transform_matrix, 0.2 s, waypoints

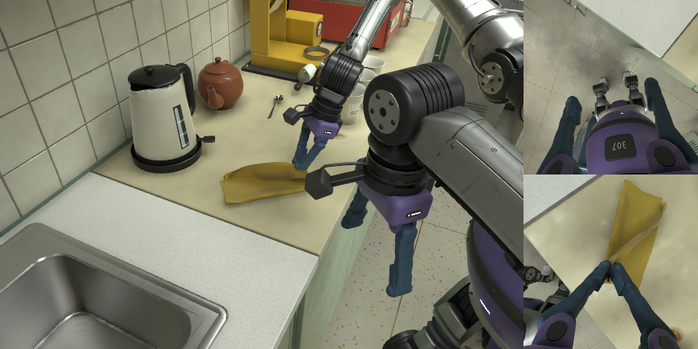R 379 -416 82, 34 -1 -94, -4 -100 -1, 2. L 443 -41 224, 0 0 -100, 0 -100 0, 100. Camera 687 244 623, -25 -74 -62, -95 31 0
right matrix: 0.940 -0.044 0.337 0.379 -0.043 -0.999 -0.010 -0.416 0.337 -0.005 -0.941 0.082; gripper: 0.002
left matrix: 1.000 0.001 0.000 0.443 0.001 -1.000 0.000 -0.041 0.000 0.000 -1.000 0.224; gripper: 0.100

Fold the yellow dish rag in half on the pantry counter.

right matrix: 0.941 -0.045 0.335 0.362 -0.043 -0.999 -0.014 -0.438 0.335 -0.001 -0.942 0.068; gripper: 0.000
left matrix: 1.000 0.001 0.000 0.443 0.001 -1.000 0.000 -0.040 0.000 0.000 -1.000 0.224
